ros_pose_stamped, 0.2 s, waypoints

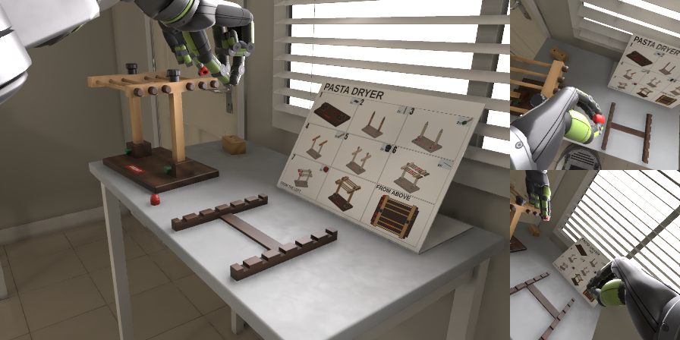R 504 -223 330, 39 14 -91, 86 31 42, 0, tips 15 46 123, 23 51 126, 5 49 124, -10 43 56, -22 42 51. L 642 100 315, -7 -68 -73, -70 -48 52, 11, tips 15 -34 123, 24 -59 125, 5 -60 125, -10 -43 56, -22 -42 51. Base. Camera 177 -745 401, 55 77 -33, 81 -59 0
right_pose: {position: {x: 0.5040, y: -0.2229, z: 0.3299}, orientation: {x: 0.563, y: 0.799, z: 0.173, w: 0.124}}
right_gripper: {position: 0.0000}
right_thumb: {thumb_x: 0.0149, thumb_y: 0.0461, thumb_z: 0.1228}
right_index: {index_x: 0.0232, index_y: 0.0511, index_z: 0.1257}
right_middle: {middle_x: 0.0047, middle_y: 0.0485, middle_z: 0.1241}
right_ring: {ring_x: -0.0102, ring_y: 0.0435, ring_z: 0.0559}
right_little: {little_x: -0.0218, little_y: 0.0420, little_z: 0.0512}
left_pose: {position: {x: 0.6419, y: 0.0999, z: 0.3149}, orientation: {x: 0.855, y: -0.367, z: 0.109, w: 0.351}}
left_gripper: {position: 0.0108}
left_thumb: {thumb_x: 0.0150, thumb_y: -0.0337, thumb_z: 0.1234}
left_index: {index_x: 0.0238, index_y: -0.0589, index_z: 0.1246}
left_middle: {middle_x: 0.0053, middle_y: -0.0601, middle_z: 0.1250}
left_ring: {ring_x: -0.0100, ring_y: -0.0429, ring_z: 0.0559}
left_little: {little_x: -0.0220, little_y: -0.0416, little_z: 0.0508}
base: {forward: 0.0000, left: 0.0000, turn_left: 0.000}

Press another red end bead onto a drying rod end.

right_pose: {position: {x: 0.5040, y: -0.2232, z: 0.3301}, orientation: {x: 0.563, y: 0.799, z: 0.173, w: 0.124}}
right_thumb: {thumb_x: 0.0173, thumb_y: 0.0610, thumb_z: 0.1161}
right_index: {index_x: 0.0213, index_y: 0.0408, index_z: 0.1213}
right_middle: {middle_x: 0.0052, middle_y: 0.0415, middle_z: 0.1201}
right_ring: {ring_x: -0.0103, ring_y: 0.0431, ring_z: 0.0557}
right_little: {little_x: -0.0214, little_y: 0.0420, little_z: 0.0514}
left_pose: {position: {x: 0.6417, y: 0.0997, z: 0.3273}, orientation: {x: 0.850, y: -0.360, z: 0.114, w: 0.368}}
left_gripper: {position: 0.0000}
left_thumb: {thumb_x: 0.0148, thumb_y: -0.0488, thumb_z: 0.1184}
left_index: {index_x: 0.0218, index_y: -0.0521, index_z: 0.1221}
left_middle: {middle_x: 0.0059, middle_y: -0.0511, middle_z: 0.1206}
left_ring: {ring_x: -0.0101, ring_y: -0.0432, ring_z: 0.0558}
left_little: {little_x: -0.0217, little_y: -0.0416, little_z: 0.0507}
